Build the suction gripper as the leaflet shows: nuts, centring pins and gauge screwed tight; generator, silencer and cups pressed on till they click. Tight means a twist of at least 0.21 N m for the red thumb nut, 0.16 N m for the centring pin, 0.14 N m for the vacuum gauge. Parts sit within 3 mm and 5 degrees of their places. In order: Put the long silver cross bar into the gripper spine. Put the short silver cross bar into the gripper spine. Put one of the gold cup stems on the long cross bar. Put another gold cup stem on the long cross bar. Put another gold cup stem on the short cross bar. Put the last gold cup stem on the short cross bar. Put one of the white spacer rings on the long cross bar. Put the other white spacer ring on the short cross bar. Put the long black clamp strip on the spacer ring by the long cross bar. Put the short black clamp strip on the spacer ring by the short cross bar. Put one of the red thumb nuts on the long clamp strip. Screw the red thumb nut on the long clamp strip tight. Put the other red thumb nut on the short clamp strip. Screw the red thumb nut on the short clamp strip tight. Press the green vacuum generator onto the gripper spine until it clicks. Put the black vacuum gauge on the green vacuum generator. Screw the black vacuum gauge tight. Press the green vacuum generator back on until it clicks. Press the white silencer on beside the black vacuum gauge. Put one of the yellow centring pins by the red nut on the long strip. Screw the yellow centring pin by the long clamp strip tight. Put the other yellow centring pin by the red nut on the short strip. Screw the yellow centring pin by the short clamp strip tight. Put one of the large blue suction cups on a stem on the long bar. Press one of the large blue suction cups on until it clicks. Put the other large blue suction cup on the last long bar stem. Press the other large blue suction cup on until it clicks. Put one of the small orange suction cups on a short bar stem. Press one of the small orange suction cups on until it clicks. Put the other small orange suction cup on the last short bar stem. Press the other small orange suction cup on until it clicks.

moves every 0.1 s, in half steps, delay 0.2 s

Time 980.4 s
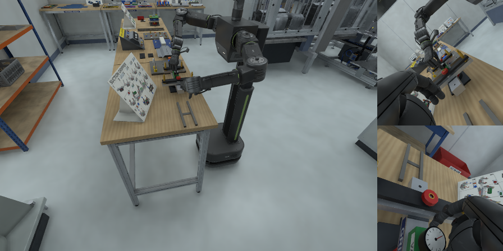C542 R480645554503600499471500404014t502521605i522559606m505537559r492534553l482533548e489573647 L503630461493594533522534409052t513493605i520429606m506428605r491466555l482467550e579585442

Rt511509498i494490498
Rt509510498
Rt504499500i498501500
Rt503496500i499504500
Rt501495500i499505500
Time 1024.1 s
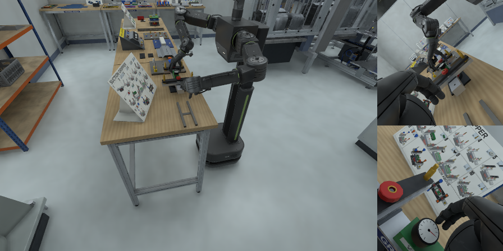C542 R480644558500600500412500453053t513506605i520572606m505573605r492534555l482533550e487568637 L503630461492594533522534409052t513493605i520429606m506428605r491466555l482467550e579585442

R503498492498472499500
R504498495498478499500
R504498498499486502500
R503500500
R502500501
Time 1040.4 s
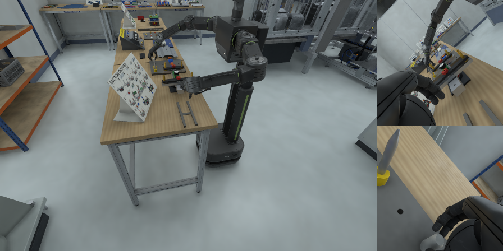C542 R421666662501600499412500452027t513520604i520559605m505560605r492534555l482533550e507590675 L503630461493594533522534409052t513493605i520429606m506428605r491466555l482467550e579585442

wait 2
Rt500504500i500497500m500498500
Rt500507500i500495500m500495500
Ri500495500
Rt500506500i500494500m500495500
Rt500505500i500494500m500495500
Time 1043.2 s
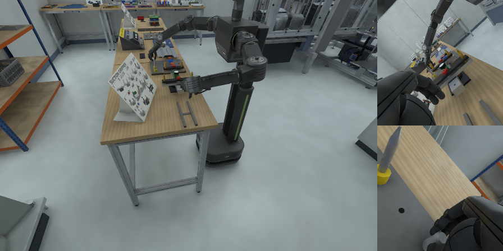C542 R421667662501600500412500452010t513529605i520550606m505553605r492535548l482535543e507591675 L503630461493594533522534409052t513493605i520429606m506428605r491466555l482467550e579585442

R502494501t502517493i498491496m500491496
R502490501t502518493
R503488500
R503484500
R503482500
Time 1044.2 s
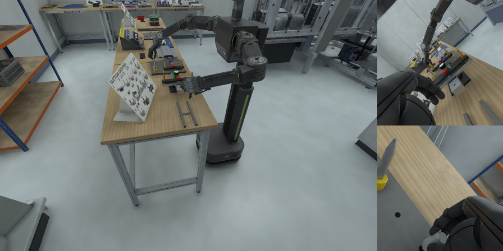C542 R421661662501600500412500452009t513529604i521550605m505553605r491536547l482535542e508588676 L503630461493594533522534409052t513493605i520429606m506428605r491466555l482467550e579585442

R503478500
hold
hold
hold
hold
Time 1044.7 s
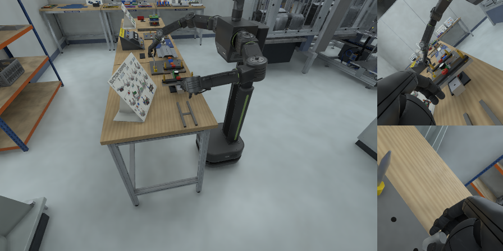C542 R421658662501600500412500452009t513529604i521550605m505553605r491536547l482535542e509586677 L503630461493594533522534409052t513493605i520429606m506428605r491466555l482467550e579585442

R507484498
R514470495
R524450491500500503500
R535436484
R548428473
R559424462
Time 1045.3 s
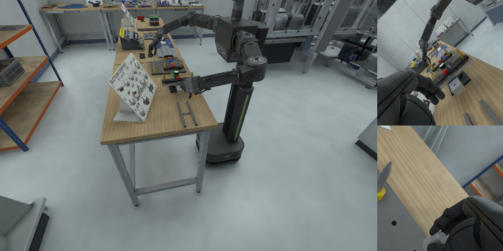C542 R424651661500600500412500453009t513529604i521550605m505553605r491536547l482535542e513582681 L502630461493594533522534409052t513493605i520429606m506428605r491466555l482467550e579585442

R570426447
R575430436
R578440429
R576450425
R574460421
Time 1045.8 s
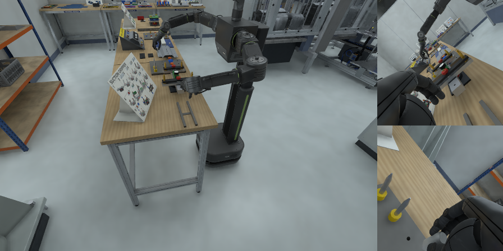C542 R438636650499600500412499453009t513529604i521549605m505553605r491536547l482535542e526579689 L503630461493594533522534409052t513493605i520429606m506428605r491466555l482467550e579585442

R574468418500500500500
R575474414502500501500
R573480410500500503500
R571484406500500503500
R568488403499498504500
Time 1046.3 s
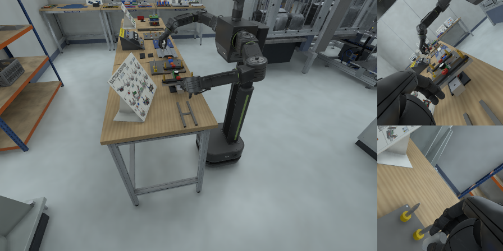C542 R453629632498600501412498453009t513529604i521549605m505553605r491536547l482535542e531581692 L503630461493594533522534409052t513493605i520429606m506428605r491466555l482467550e579585442

R563492402500498503500
R556494402e450472473
R548496399500500500500e435464464
R541496396e423460450
R539496392e414462435
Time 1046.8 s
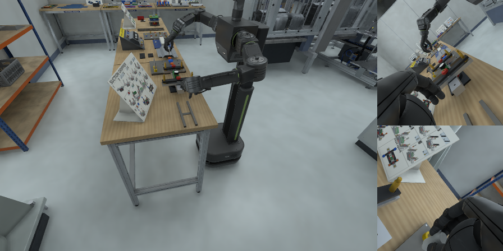C542 R465627611495600502412497453009t513529604i521549605m505553605r491536547l482535542e524576688 L503630461493594533522534409052t513493605i520429606m506428605r491466555l482467550e579585442

R537498390e411462426
R537500388
R535504386
R535512386e416472389
R533520392m500490495e424478385
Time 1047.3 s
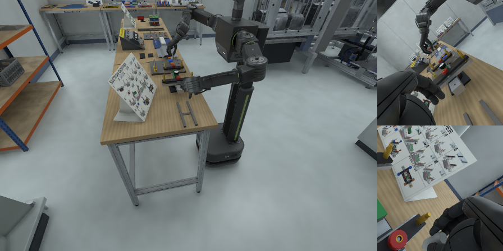C542 R473627587495600502412497453009t513529604i521549605m505553605r491536547l482535542e504569671 L503630461493594533522534409052t513493605i520429606m506428605r491466555l482467550e579585442

R526534415e440494400
R521544438e456514425
R514548465e472526451
R509544482e481526468
R505528494
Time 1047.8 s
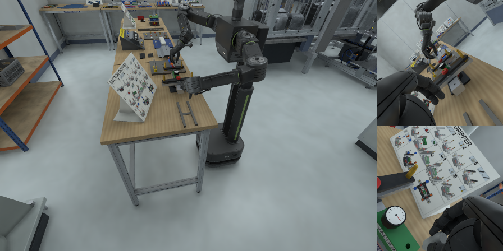C542 R478635569496600502412497453009t513529604i521549605m505553605r491536547l482535542e492568651 L503631461493594533522534409052t513493605i520429606m506428605r491466555l482467550e579585442

hold
hold
hold
hold
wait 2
R501500506
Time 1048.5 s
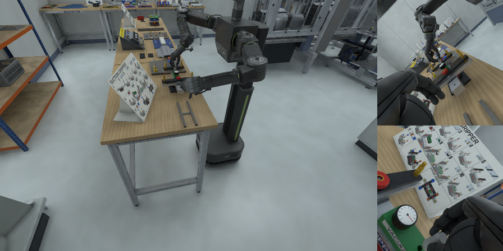C542 R478638567496600502412497453009t513529604i521549605m505553605r491536547l482535542e490570649 L503630461493594533522534409052t513493605i520429606m506428605r491466555l482467550e579585442

hold
R501500506
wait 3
R502500501
R501502498499500502500
R503506500
R502506501
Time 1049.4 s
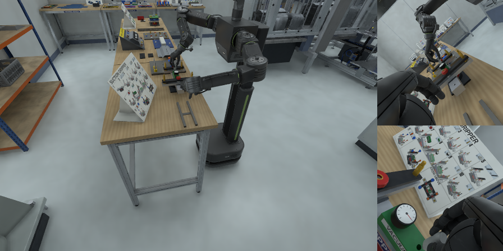C542 R478639568495600502412497453009t513529604i521549605m505553605r491536547l482535542e490570650 L503630461493594533522534409052t513493605i520429606m506428605r491466555l482467550e579585442

R500508503
R500506503
R500504503
R500502503
hold
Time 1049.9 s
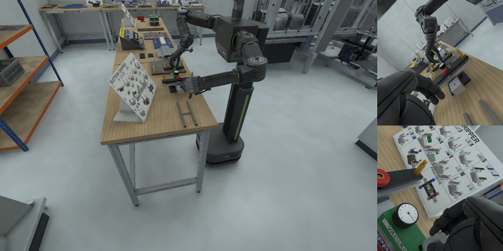C542 R478640567495600501412496453009t513529604i521549605m505553605r491536547l482535542e490572649 L503630461493594533522534409052t513493605i520429606m506428605r491466555l482467550e579585442

hold
hold
R503500502
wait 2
R503502502
R503504502
R503504502
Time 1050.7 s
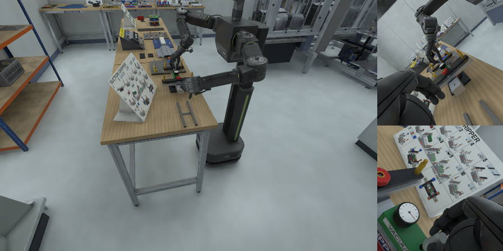C542 R478641567495600501412496453009t513529604i521549605m505553605r491536547l482535542e490572649 L503630461493594533522534409052t513493605i520429606m506428605r491466555l482467550e579585442

R503504502
R503506502
R500498503
R500498503
hold
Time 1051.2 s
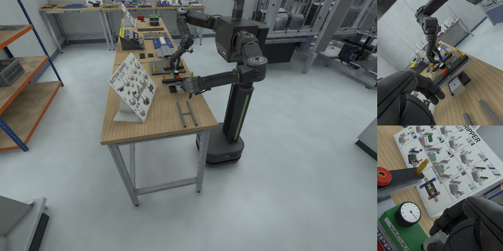C542 R478641567495600501412496453009t513529604i521549605m505553604r491536547l482535542e490572649 L503630461492594533522534409052t513493605i520429606m506428605r491466555l482467550e579585442

hold
hold
R503500502
hold
R503500502
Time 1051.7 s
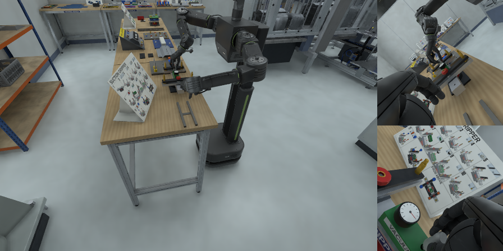C542 R478641567495600501412496453009t513529604i521549605m505553604r491536547l482535542e490572649 L503630461493594533522534409052t513493605i520429606m506428605r491466555l482467550e579585442

hold
R503502502
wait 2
R503500502
hold
R503502502
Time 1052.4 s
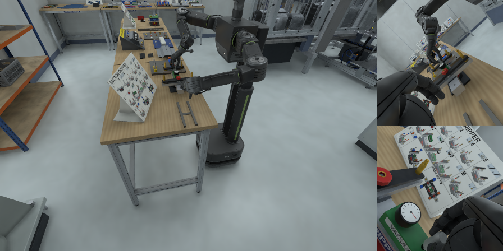C542 R478641567495600501412496453009t513529604i521549605m505553604r491536547l482535542e490572649 L503630461492594533522534409052t513493605i520429606m506428605r491466555l482467550e579585442

hold
hold
hold
hold
hold
R502498501
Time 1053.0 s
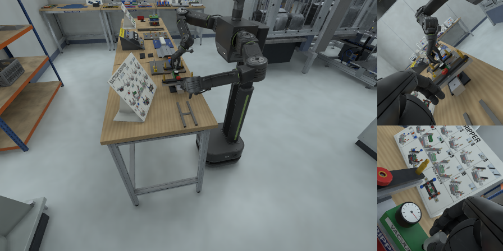C542 R479641567495600501412496453009t513529604i521549605m505553604r491536547l482535542e490573649 L503630461493594533522534409052t513493605i520429606m506428605r491466555l482467550e579585442

hold
R502496501
R502494504
hold
hold
hold
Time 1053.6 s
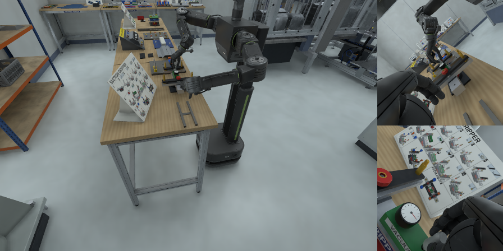C542 R479640567495600501412496453009t513529604i521549605m505553604r491536547l482535542e490572649 L503630461493594533522534409052t513493605i520429606m506428605r491466555l482467550e579585442

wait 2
R502500501
hold
R502502501
R500504503
R503504502
R503506502
R503506502
R500506503
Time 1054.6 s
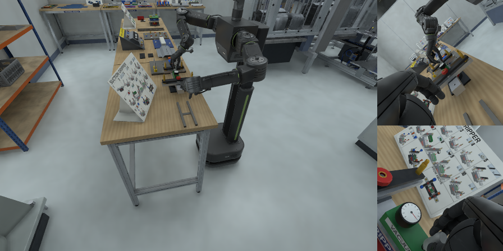C542 R479641567495600501412496453009t513529604i521549605m505553604r491536547l482535542e490573649 L503630461493594533522534409052t513493605i520429606m506428605r491466555l482467550e579585442

R500504503
R500504503
R500504503
R500504503
R500506503
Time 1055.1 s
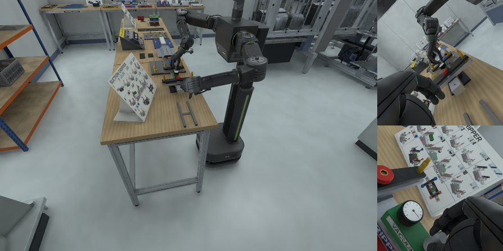C542 R479642567495600501412496453009t513529604i521549605m505553604r491536547l482535542e490574649 L503630461493594533522534409052t513493605i520429606m506428605r491466555l482467550e579585442

hold
R503506502
R503504502
R502504504
R502504504
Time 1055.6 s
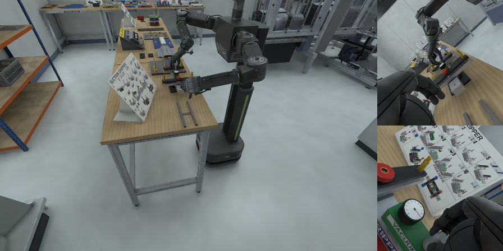C542 R479644567495600501412496453009t513529604i521549605m505553604r491536547l482535542e489575649 L503630461492594533522534409052t513493605i520429606m506428605r491466555l482467550e579585442

hold
R502498501
hold
hold
hold
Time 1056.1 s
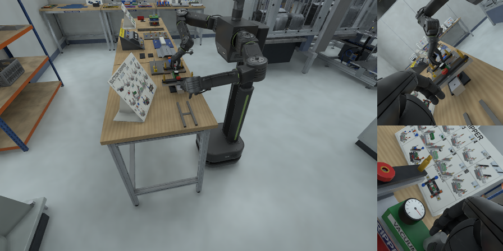C542 R478644567495600501412496453009t513530604i521549605m505553605r491536547l482535542e489575649 L503630461493594533522534409052t513493605i520429606m506428605r491466555l482467550e579585442

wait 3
R503498502500500503500
hold
hold
R502496501500500500500
hold
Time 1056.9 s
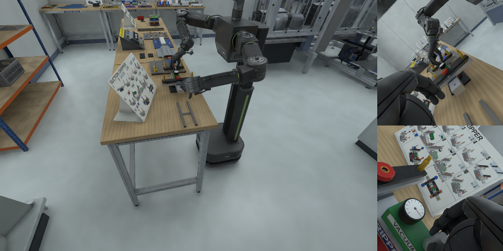C542 R478644567494600502412495453009t513530604i521549605m505553605r491536547l482535542e489575648 L503630461493594533522534409052t513493605i520429606m506428605r491466555l482467550e579585442

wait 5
Rt501509497i499496499m500494498
R502498501t500501500i500499500m500499500
Rt500499500i500501500m500501500
Rt500499500i500502500m500502500
Rt500498500i500503500m500502500
Rt500498500i500503500m500503500
R502500504t500490500i500509500m500508500r500500502l500499503
Rt500489500i499510500m500509500r500499503l500499502
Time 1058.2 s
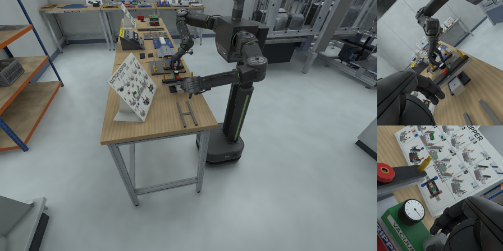C542 R478644567494600502412496453015t513526605i521552605m505556605r491536547l482535542e489575648 L503630461493594533522534409052t513493605i520429606m506428605r491466555l482467550e579585442

Ri499509500m500506500r500498506l501498505
Rm500501500l500499502
R500490503r500500503l501498503
R500476503r500500502l500499502
R501458506
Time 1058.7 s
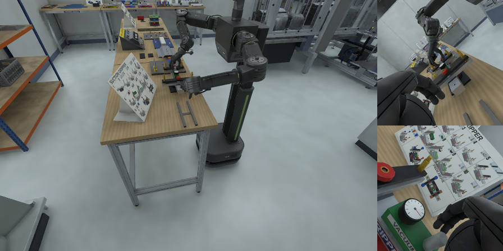C542 R478643567494600502412496453035t512516605i520563605m505563605r491534553l482533547e489574649 L503630461493594533522534409052t513493605i520429606m506428605r491466555l482467550e579585442

R501448508r500500502
R494448528499498494500l500500501
R480454563497496490500e544474581
R468464593497494488500l500500501
R463476610496494492500
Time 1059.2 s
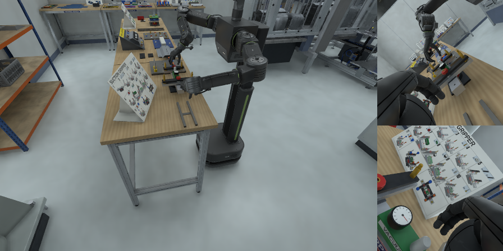C542 R477634571497600501412498452035t512515605i520563605m505563605r491534555l482532549e493569656 L503631461493594533522534409052t513493605i520429606m506428605r491466555l482467550e579585442

R464486611498494496500
R463492610500494500500
R459496604502494501500
R454498601502494501500
R448502596500494500500
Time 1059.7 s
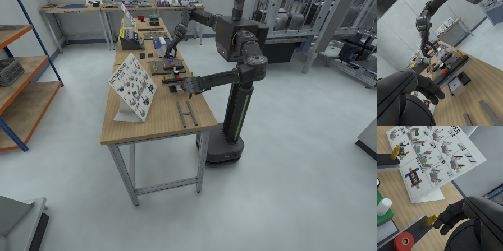C542 R469630594500600499415500448035t512515605i520563605m505563605r491534555l482532550e511572678 L503630461492594533522534409052t513493605i520429606m506428605r491466555l482467550e579585442

R443506592500494500500
R436508589500494500500
R429512584502494501500
R424516578502494501500e502500501
R420520570502494501500e487496490
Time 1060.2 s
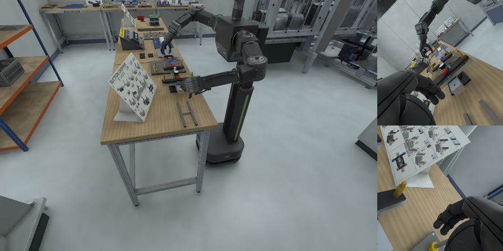C542 R456632614500600499417500444035t512515605i520563605m505563605r491534555l482532550e521576686 L503630461492594533522534409052t513493605i520429606m506428605r491466555l482467550e579585442

R416524562502494501500e473496482
R415528554502494501500e464500475
R419532544500494503500e456502469
R428542533500494503500e454508465
R440544523e456512465
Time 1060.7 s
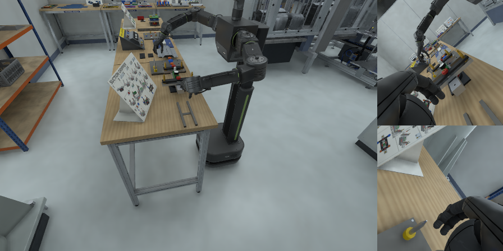C542 R438638627501600500420500440035t512515605i520563605m505563605r491534555l482532550e515576682 L503630461492594533522534409052t513493605i520429606m506428605r491466555l482467550e579584442

R455540514
R470526507502498501500
hold
hold
hold
